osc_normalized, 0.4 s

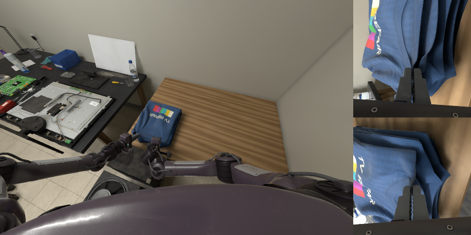R 454 86 97, 68 -8 -73, -70 24 -67, 2. L 514 225 88, 71 -48 -52, -50 18 -85, 2. Base. Head -5 54. Camera 128 -4 801, 58 -5 -81, -9 -100 0

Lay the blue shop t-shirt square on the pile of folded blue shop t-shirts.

[-0.052, 0.008, -0.093, -0.048, -0.152, 0.002, 0.93, -0.038, 0.015, -0.050, 0.010, 0.001, 0.000, 0.93, 0.000, 0.000, 0.000, 0.000, 0.000]
